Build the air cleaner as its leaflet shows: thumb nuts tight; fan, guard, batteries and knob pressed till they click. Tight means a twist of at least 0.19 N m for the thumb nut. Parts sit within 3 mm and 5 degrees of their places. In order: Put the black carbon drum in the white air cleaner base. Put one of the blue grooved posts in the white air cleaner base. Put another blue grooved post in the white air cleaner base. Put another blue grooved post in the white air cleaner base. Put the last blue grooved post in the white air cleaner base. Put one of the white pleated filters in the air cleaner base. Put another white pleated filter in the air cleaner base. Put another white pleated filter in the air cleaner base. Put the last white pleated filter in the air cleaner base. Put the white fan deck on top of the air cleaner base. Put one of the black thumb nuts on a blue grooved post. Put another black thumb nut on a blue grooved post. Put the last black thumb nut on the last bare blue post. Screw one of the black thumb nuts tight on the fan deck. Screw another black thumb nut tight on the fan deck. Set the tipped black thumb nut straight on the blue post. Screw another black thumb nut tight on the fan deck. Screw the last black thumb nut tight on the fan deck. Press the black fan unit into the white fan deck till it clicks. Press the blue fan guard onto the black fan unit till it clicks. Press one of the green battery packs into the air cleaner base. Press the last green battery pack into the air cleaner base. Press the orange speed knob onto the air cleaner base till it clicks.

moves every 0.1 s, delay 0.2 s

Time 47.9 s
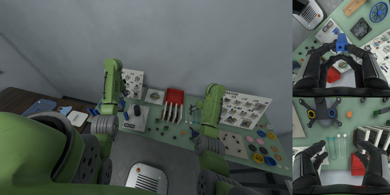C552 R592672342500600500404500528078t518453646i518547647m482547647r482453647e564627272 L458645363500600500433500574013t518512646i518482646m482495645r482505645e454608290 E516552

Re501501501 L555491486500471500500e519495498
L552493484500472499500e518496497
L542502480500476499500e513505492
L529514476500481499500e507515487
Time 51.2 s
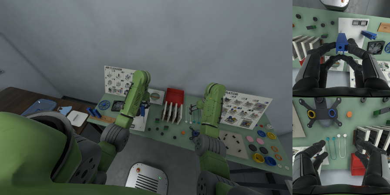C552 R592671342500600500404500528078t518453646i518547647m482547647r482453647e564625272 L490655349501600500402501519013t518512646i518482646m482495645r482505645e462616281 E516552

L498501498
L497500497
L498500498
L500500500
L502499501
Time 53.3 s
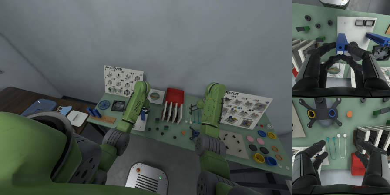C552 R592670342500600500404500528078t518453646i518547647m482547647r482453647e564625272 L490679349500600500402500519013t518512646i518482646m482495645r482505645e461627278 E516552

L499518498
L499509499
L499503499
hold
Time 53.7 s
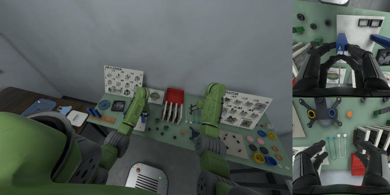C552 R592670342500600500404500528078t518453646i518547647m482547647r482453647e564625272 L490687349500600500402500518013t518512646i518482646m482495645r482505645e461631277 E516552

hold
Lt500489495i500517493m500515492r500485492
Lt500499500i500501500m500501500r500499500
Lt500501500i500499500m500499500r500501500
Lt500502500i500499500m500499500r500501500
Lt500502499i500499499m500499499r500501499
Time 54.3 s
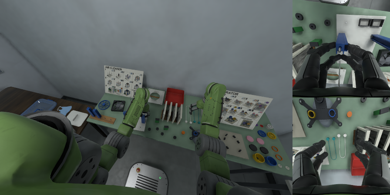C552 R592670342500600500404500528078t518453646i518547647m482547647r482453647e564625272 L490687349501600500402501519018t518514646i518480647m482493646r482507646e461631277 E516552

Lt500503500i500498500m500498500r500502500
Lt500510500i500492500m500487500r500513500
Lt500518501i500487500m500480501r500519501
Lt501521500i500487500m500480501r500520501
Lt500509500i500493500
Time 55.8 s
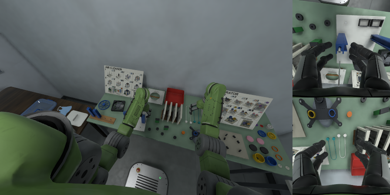C552 R592670342500600500404500528078t518453646i518547647m482547647r482453647e564625272 L490681349501600500402501519046t518531647i518469646m482469647r482531647e461629277 E516552

L467465502500515500500
L453481503499522501500
L444496504499526501500
L442504505499527501500
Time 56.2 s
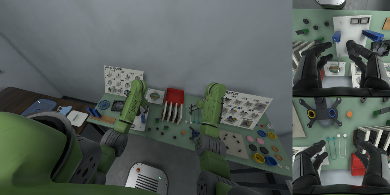C552 R592670342500600500404500528078t518453646i518547647m482547647r482453647e564625272 L480668350501600501406501534046t518531647i518469646m482469647r482531647e457622277 E516552

L442508505500527501500
L443508504500527501500
L443508503500527501500
L443508504500527501500
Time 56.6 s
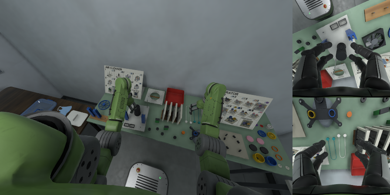C552 R592670342500600500404500528078t518453646i518547647m482547647r482453647e564625272 L458670352501600500425501567046t518531647i518469646m482469647r482531647e452620276 E516552

L443507504501526501500
L443507504501526501500
L443508504501527501500
L443508504500527501500
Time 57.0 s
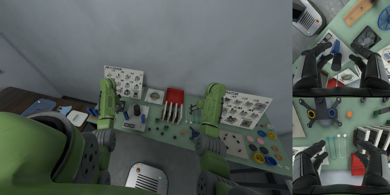C552 R592670342500600500404500528078t518453646i518547647m482547647r482453647e564625272 L434673355501600500455501589046t518531647i518469646m482469647r482531647e446619279 E516552

L443507504500527501500
L444507504501526501500
L447506504501525501500
L452506504501523501500e478490516
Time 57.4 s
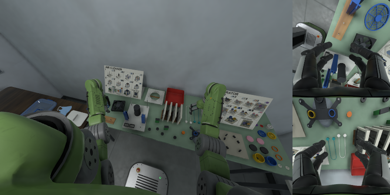C552 R592670342500600500404500528078t518453646i518547647m482547647r482453647e564625272 L411676357501600499493501600046t518531647i518469646m482469647r482531647e437616286 E516552

L462504503501518501500
L473503501501513502500
L485501500501507502500
L493499499501503501500
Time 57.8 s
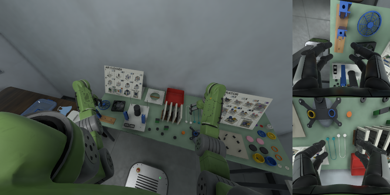C552 R592671342500600500404500528078t518453646i518547647m482547647r482453647e565625271 L392680359501600500524500597046t518531647i518469646m482469647r482531647e430613291 E516552

hold
L500499499500501500500
hold
hold
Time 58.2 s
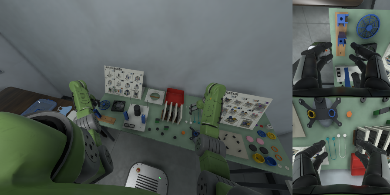C552 R592671342500600500404500528078t518453646i518547647m482547647r482453647e564625272 L390680359500600500526500596046t518531647i518469646m482469647r482531647e428613292 E516552

hold
hold
hold
L502498498
hold
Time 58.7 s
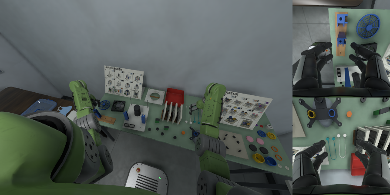C552 R592671342500600500404500528078t518453646i518547647m482547647r482453647e565625271 L390680359500600500527500596046t518531647i518469646m482469647r482531647e429613292 E516552

hold
hold
L500507499
L500515499
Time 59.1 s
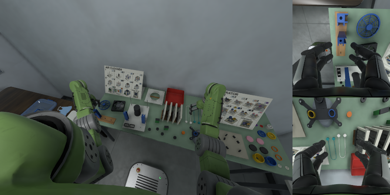C552 R592671342500600500404500528078t518453646i518547647m482547647r482453647e564625272 L390680359500600500527500596046t518531647i518469646m482469647r482531647e429613292 E516552

L501519499
L501518499
L501516498
L501513498
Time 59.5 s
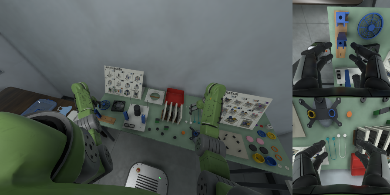C552 R592671342500600500404500528078t518453646i518547647m482547647r482453647e565625271 L390688359500600500527500596046t518531647i518469646m482469647r482531647e428616292 E516552

hold
L500501499
hold
hold
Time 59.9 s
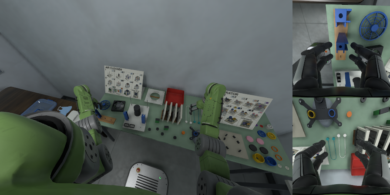C552 R592671342500600500404500528078t518453646i518547647m482547647r482453647e564625272 L390691359500600500527500596046t518531647i518469646m482469647r482531647e428617292 E516552

Lt500496500i500502500m500503500r500497500
Lt500494500i500505500m500505500r500495500
Lt500494500m500505500r500495500
Lt500494500i500505500m500505500r500495500
Lt500494500i500505500m500505500r500495500
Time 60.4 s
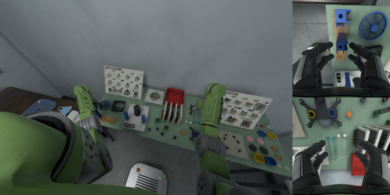C552 R592671342500600500404500528078t518453646i518547647m482547647r482453647e565625272 L390691359500600500527500596037t518526647i518472646m482473647r482527647e428617292 E516552

Lt500494500i500505500m500505500r500495500
Lt500494500i500505500m500505500r500495500
Lt500494500i500504500m500505500r500495500
Lt500494500i500505500m500505500r500495500
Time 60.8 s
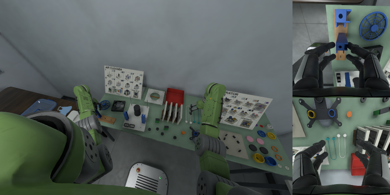C552 R592671342500600500404500528078t518453646i518547647m482547647r482453647e565625272 L390691359500600500527500596024t518518647i518478646m482479647r482521647e428617292 E516552

Lt500494500i500499500m500505500r500495500
Lt500493499i500499500m500505500r500495500
Lt500493499m500505500r500495500
Lt500496499m500505500r500495500
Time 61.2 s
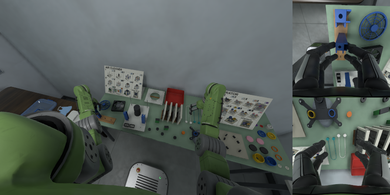C552 R592671342500600500404500528078t518453646i518547647m482547647r482453647e564625272 L390691359500600500527500596018t518512647i518478647m482485647r482515647e428617292 E516552

Lt500500499m500505500r500495500
Lm500506500r500495500
L501496498m500506500r500495500
L500491498m500503500r500497500
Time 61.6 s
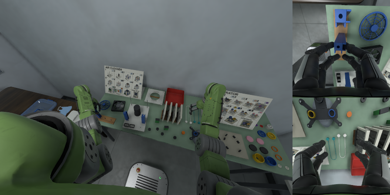C552 R592671342500600500404500528078t518453646i518547647m482547647r482453647e565625272 L390691359500600500527500596018t518511647i518477647m482492647r482508647e428617292 E516552

L500480499t500491496i500513495m500511494r500489494
L500471499t500483492i500525490m500522487r500478487
L501467499t500477488i500533485m500529481r500471481
L501469499
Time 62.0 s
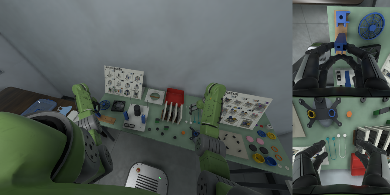C552 R592671342500600500404500528078t518453646i518547647m482547647r482453647e565625271 L390684359500600500527500596015t518510646i518479646m482495646r482506645e429615291 E516552

L501480499
hold
hold
hold
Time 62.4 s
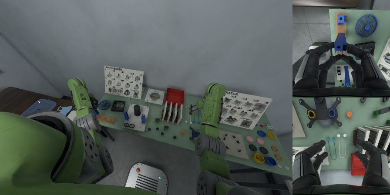C552 R592671342500600500404500528078t518453646i518547647m482547647r482453647e564625272 L390676359500600500527500596013t518509646i518479646m482495645r482505645e429612292 E516552

hold
L514492504500508500500
L528485510500517501500
L541480515500524501500
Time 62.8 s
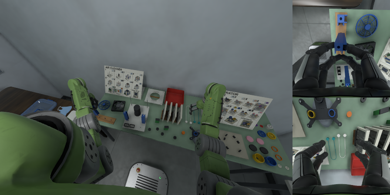C552 R592671342500600500404500528078t518453646i518547647m482547647r482453647e565625271 L392675359500600500531500595013t518509646i518479646m482495645r482505645e430612292 E516552

L547478517500528500500
L550476519500530500500
L550476519500530500500
L550476519500530500500
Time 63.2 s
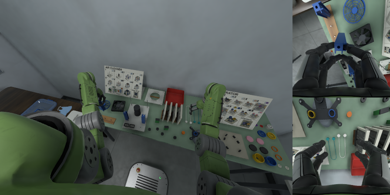C552 R592671342500600500404500528078t518453646i518547647m482547647r482453647e564625272 L412665368499600500568501573013t518509646i518479646m482495645r482505645e436607294 E516552

L549476519500530500500
L549476519499531500500e517489517
L549476519499531500500e517490519
L551476519500530500500e518491520
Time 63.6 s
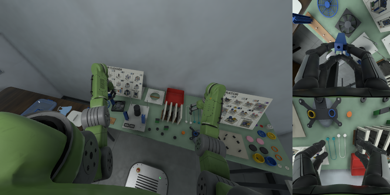C552 R592671342500600500404500528078t518453646i518547647m482547647r482453647e564625271 L430657375498600500591502542013t518509646i518479646m482495645r482505645e444602299 E516552

Re501499502 L550476519500530500500e519489520
L546478517500528500500e518486521
Re501497501 L541481515500526499500e517489520
L529494510500518499500e512497514
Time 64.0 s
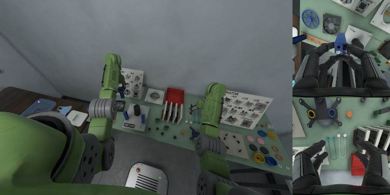C552 R592670342500600500404500528078t518453646i518547647m482547647r482453647e564625271 L453646384497600500600503496013t518509646i518479646m482495645r482505645e451597306 E516552

Re501499502 L516506505500510500500e507504509
L507509501500504500500
L502504500501502499500
hold
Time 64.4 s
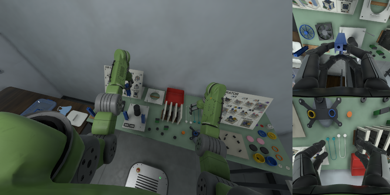C552 R592670342500600500404500528078t518453646i518547647m482547647r482453647e564624271 L459647386497600499598503482013t518509646i518479646m482495645r482505645e455596310 E516552

hold
L500499499
hold
hold
hold
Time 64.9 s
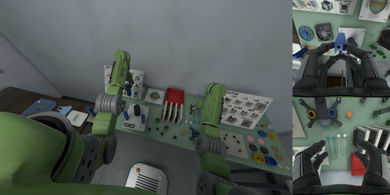C552 R592670342500600500404500528078t518453646i518547647m482547647r482453647e564624271 L459648387498600500598502482013t518509646i518479646m482495645r482505645e455597310 E516552

hold
hold
L499499498
hold
L499499498
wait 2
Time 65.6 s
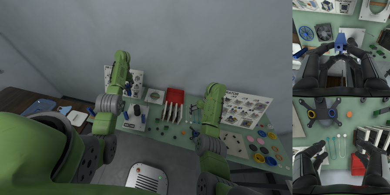C552 R592670342500600500404500528078t518453646i518547647m482547647r482453647e564624271 L459648387498600500598502482013t518509646i518479646m482495645r482505645e455597310 E516552

hold
L500500498
L501500498499500500500
hold
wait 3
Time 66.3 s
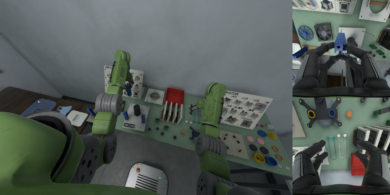C552 R592670342500600500404500528078t518453646i518547647m482547647r482453647e564624271 L459648387498600499598502482013t518509646i518479646m482495645r482505645e455596310 E516552

hold
L500502499
L500504499
L500505499
L500504498
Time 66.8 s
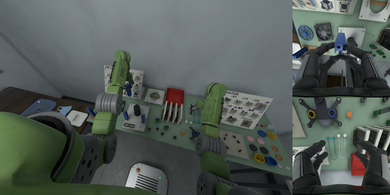C552 R592670342500600500404500528078t518453646i518547647m482547647r482453647e564624271 L459649387498600499598502482013t518509646i518479646m482495645r482505645e455597310 E516552

L500505498
L500505498
L500505499
L500504499
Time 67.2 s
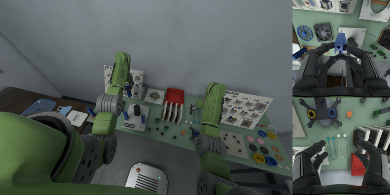C552 R592670342500600500404500528078t518453646i518547647m482547647r482453647e564624271 L459651386498600499598502482013t518509646i518479646m482495645r482505645e455598310 E516552

L499504499
L499504498
hold
L500501498
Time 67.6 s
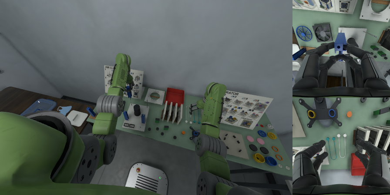C552 R592670342500600500404500528078t518453646i518547647m482547647r482453647e564624271 L459653387498600499598502482013t518509646i518479646m482495645r482505645e455600310 E516552

hold
hold
L501501500
L502500501
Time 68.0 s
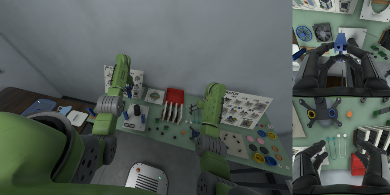C552 R592670342500600500404500528078t518453646i518547647m482547647r482453647e564624271 L459654387498600500598502482013t518509646i518479646m482495645r482505645e455600310 E516552

L501500499
L499500497
L497500495
L496500495
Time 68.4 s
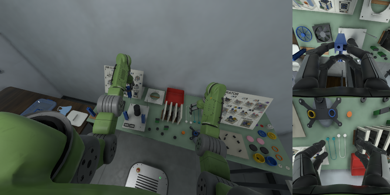C552 R592670342500600500404500528078t518453646i518547647m482547647r482453647e564624271 L460653387498600499598502482013t518509646i518479646m482495645r482505645e455600310 E516552

L498501497
L501502500
L502501501
hold
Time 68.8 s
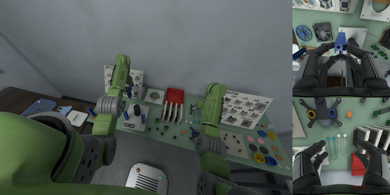C552 R592670342500600500404500528078t518453646i518547647m482547647r482453647e564624271 L459654386498600499598502482013t518509646i518479646m482495645r482505645e455600310 E516552

hold
hold
L500511498
L500524498
